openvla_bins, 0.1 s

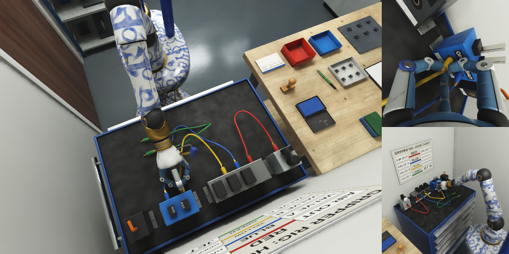R -34 201 711, 33 91 24, -68 40 -61, 10, tips 0 -13 133, 12 8 129, -11 3 132. Base. Camera 786, -1 -35 -94

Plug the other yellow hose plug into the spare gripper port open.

127 128 128 128 128 128 0 128 128 128 128 128 128 128 128 128 128 128 128
